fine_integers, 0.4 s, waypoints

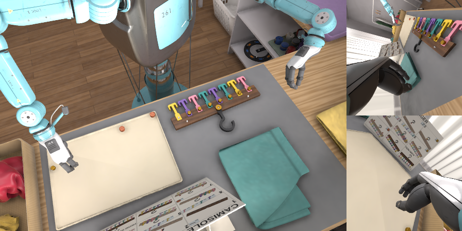R 162 -625 71, 0 0 -100, 92 -40 0, 20, tips 14 29 124, 24 64 126, 7 65 125. L 634 96 147, 44 -26 -86, 34 93 -11, 10, tips 15 -34 124, 21 -59 125, 4 -59 125. Base. Camera 651 -587 880, -34 35 -87, 77 63 -5
16243,-62544,7054,26253,17252,46,1990,1447,2937,12449,2408,6395,12566,651,6460,12527,63436,9640,14678,4193,25986,-2593,999,1493,-3422,12447,2113,-5913,12513,395,-5931,12530,0,0,0

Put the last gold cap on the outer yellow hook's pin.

9799,-68654,4951,25169,18836,23,2046,1470,3011,12450,2420,6449,12570,651,6412,12529,63447,9638,14671,4192,25988,-2586,1046,1468,-3407,12415,2117,-5934,12519,399,-5905,12498,3,0,0
